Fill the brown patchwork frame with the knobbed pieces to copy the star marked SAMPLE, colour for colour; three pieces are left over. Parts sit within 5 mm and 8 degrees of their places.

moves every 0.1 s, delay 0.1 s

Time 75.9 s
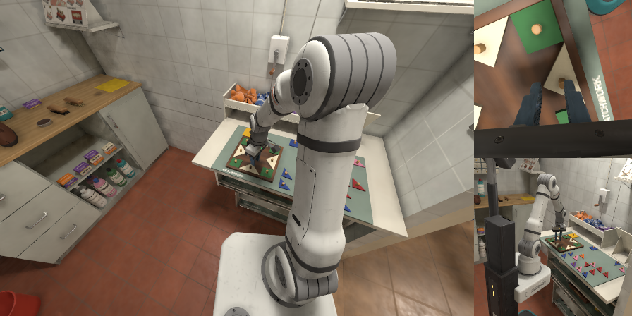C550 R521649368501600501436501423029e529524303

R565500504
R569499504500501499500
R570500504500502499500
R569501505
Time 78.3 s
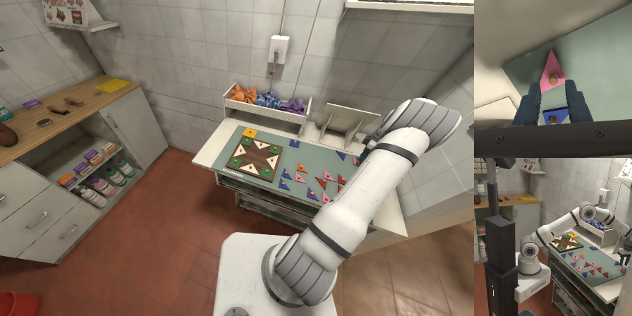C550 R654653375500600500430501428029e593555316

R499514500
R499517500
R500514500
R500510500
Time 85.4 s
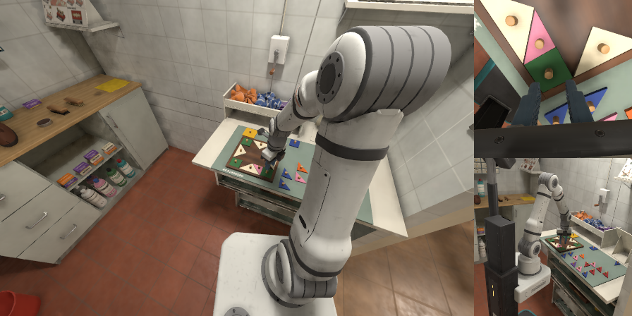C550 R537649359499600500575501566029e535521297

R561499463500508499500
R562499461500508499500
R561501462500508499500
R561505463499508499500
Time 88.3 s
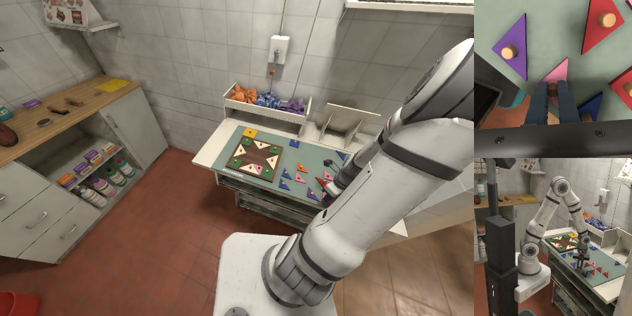C550 R593661324499600500590501544011e562522289

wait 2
R500482500
R500464502500501500500
R495462506500504500500
R488473514500509500500
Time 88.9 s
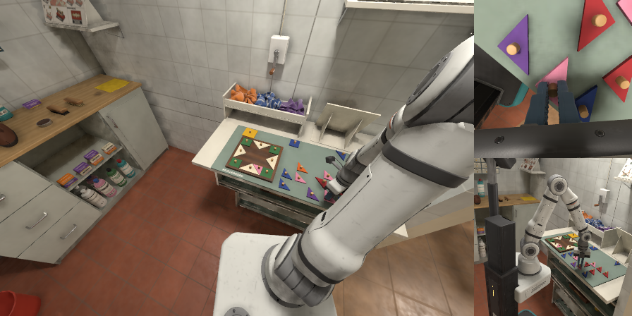C550 R593654324499600500590501544011e557520284

R478486527500518500500
R468495538500526500500
R459499548500533501500
R453500553501537501500
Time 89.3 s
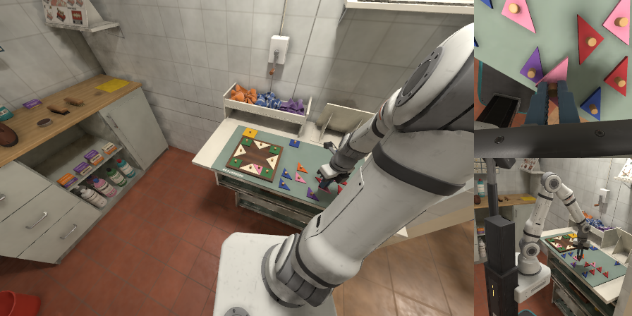C550 R585646335500600500598500520011e550518283

R451501556501539500500
R451501558501540501500
R452504560501540501500
R453507559501539501500
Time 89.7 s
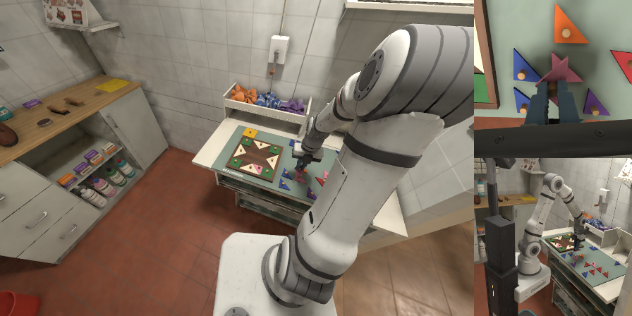C550 R565646359500600500594500465011e546521296

R454509556501537501500
R458510551501534501500
R468511539501527501500
R478512527500519500500
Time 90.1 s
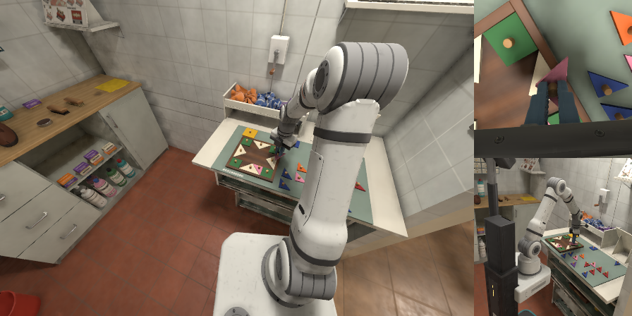C550 R547649382500600500562500421011e540529312

R489509514501510500500
R496506505
hold
hold
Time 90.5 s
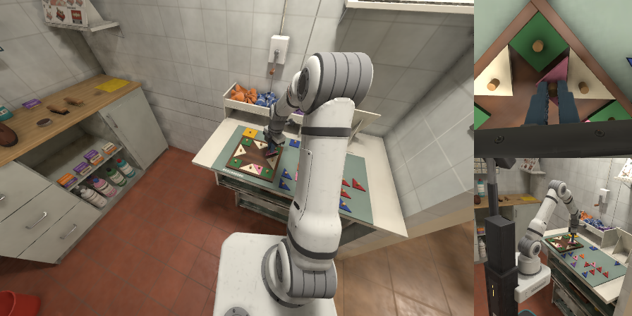C550 R541653390500600501547501412011e538533319

hold
hold
R500505500
R500511500500501500500
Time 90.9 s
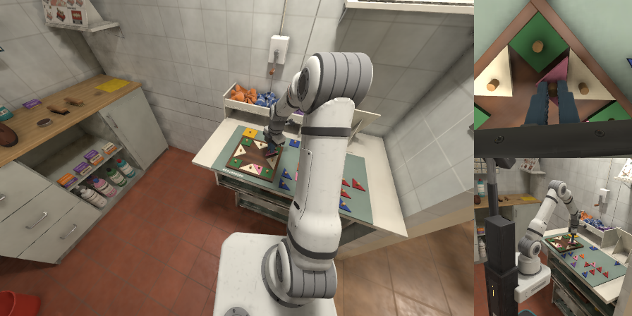C550 R541653390500600501547501412011e538534319

R500513500
R500511500
R501508499
R503505499
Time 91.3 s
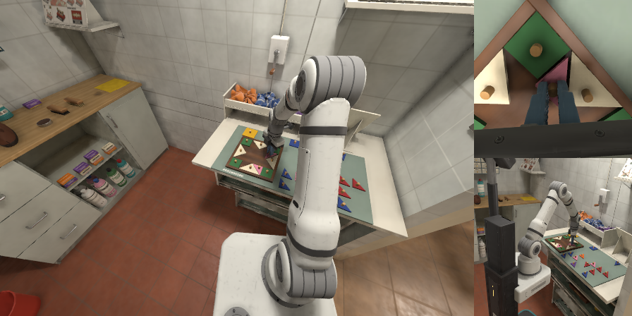C550 R541658390500600501546501411011e538535321

R505503500
R505501501
R503501500
R501500500
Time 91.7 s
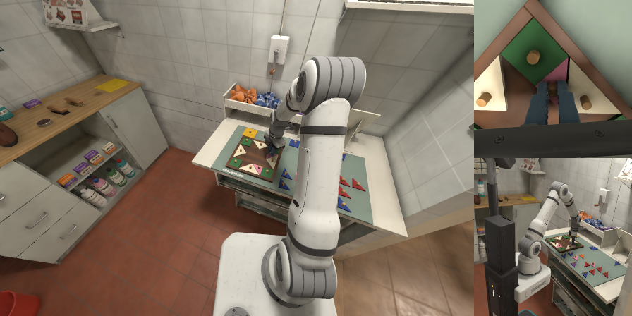C550 R543659390500600501546501411011e539536322

hold
hold
R500500500500500500514
R500500500500500500512
hold
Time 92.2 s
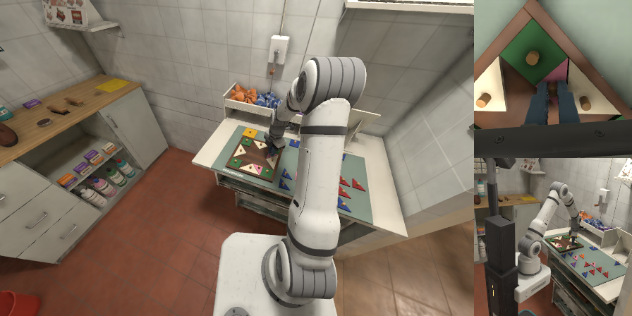C550 R543659390500600501546501411014e539536322

hold
R500493500
R500482500
R500477496
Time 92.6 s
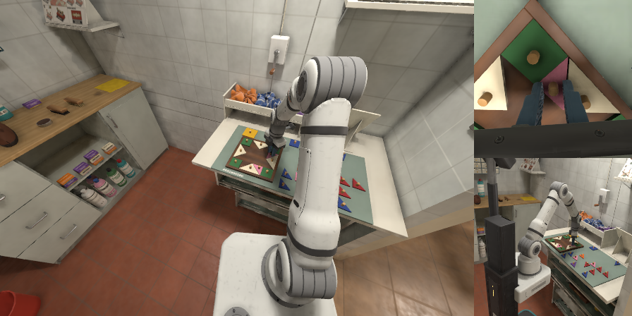C550 R543658390500600501546501411023e539536322

R501479490
R503487479499500500507
R505494466499501500500
R507499454
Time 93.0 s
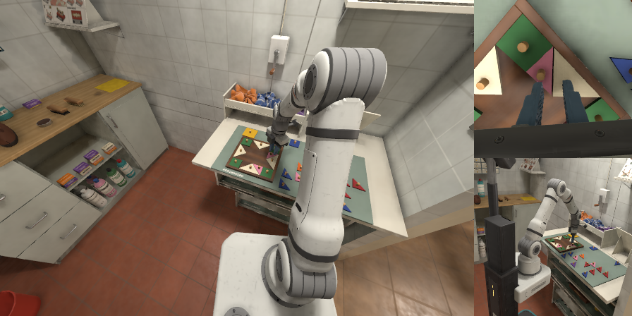C550 R544650384500600501546500411024e539531315

R509500445500501500500
R509502442500501500500
R509504441500501500500
R508505448
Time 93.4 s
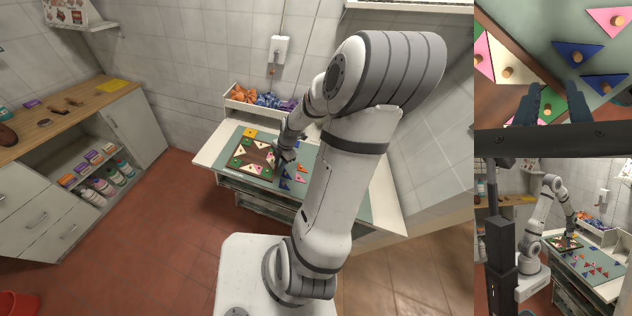C550 R547651361500600501545501411030e539523301

R507505459499501500500
R504505473
R502504486
R501502494500500500500
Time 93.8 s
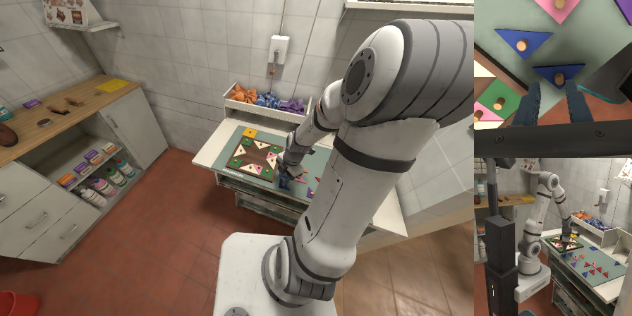C550 R549653345500600501544501410030e540519291

hold
hold
hold
hold
R501507499
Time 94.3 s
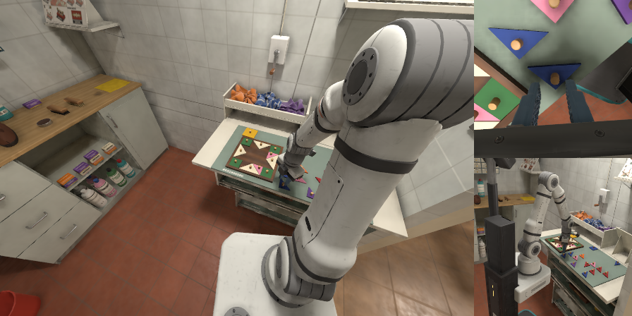C550 R549653344500600501544501410030e540519290

R501514499
R501517499
R501514499
R500509498
